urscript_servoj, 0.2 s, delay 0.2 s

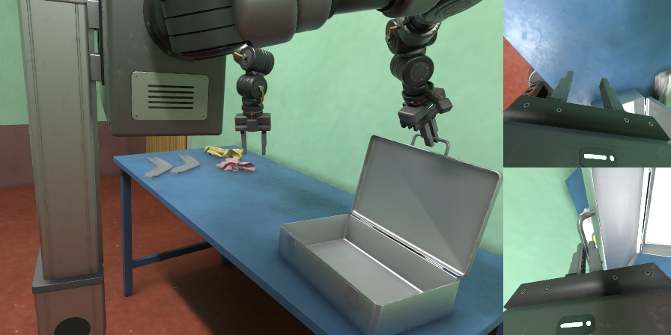R joints 105 9 -116 79 -56 -13 67, 716 -88 365, 58 4 -81, -81 -5 -58, 8. L joints 95 51 -115 127 -71 -18 46, 424 331 234, 14 3 -99, 87 -48 11, 50. Torso joints 880. Base. Camera -77 -765 541, 39 87 -29, 92 -39 8
servoj([1.8347, 0.1540, -2.0225, 1.3721, -0.9709, -0.2339, 1.1680]) # right
rq_move(237) # right
servoj([1.6544, 0.8902, -2.0005, 2.2217, -1.2320, -0.3153, 0.7947]) # left
rq_move(139) # left
set_torso([0.880])
set_base([0.000, 0.000, 0.0000])

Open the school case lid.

servoj([1.8253, 0.1427, -2.0285, 1.3371, -0.9613, -0.2178, 1.1395]) # right
rq_move(241) # right
servoj([1.6544, 0.8909, -2.0003, 2.2199, -1.2314, -0.3142, 0.7922]) # left
set_base([0.000, 0.000, 0.0003])
